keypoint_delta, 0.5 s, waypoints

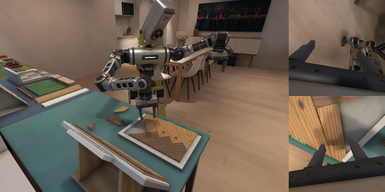R 16 470 700, 9 100 1, -98 9 -15, 62. L 457 280 952, 0 100 0, -99 0 -14, 110. Base. Camera 531, 0 44 90, 100 1 0

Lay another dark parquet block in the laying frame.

R373484534465507540502496458 L500500500 B500500500
